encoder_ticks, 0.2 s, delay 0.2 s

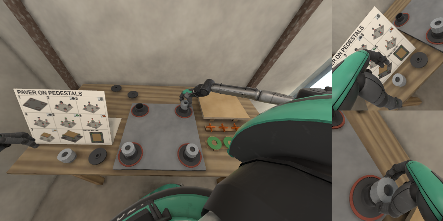R joints 30 77 -47 99 56 -38 30, 492 -404 78, 1 0 -100, 100 2 1, 50, tips 16 13 124, 24 77 125, 6 78 125, -10 42 56, -22 42 51. L joints 94 94 -95 123 100 -51 -21, 401 298 232, 0 0 -100, -71 70 0, 84, tips 15 2 124, 23 -96 126, 6 -96 125, -10 -40 66, -21 -39 59. Torso joints 309. Base. Head -28 45. Camera 99 -38 585, 58 -33 -74, -47 -88 3
2385,2919,1509,3175,2680,1620,2388,50,16,13,124,24,77,125,6,78,125,-10,42,56,-22,42,51,3119,3121,964,3448,3183,1472,1815,84,15,2,124,23,-96,126,6,-96,125,-10,-40,66,-21,-39,59,309,0,0,2048,1730,2560

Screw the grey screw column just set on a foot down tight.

2361,2887,1535,3215,2490,1490,2697,35,19,46,116,22,58,121,5,60,120,-11,43,56,-22,42,51,3120,3122,964,3449,3182,1472,1815,84,15,3,124,23,-96,126,6,-97,125,-10,-40,66,-21,-39,59,309,0,0,2048,1731,2560
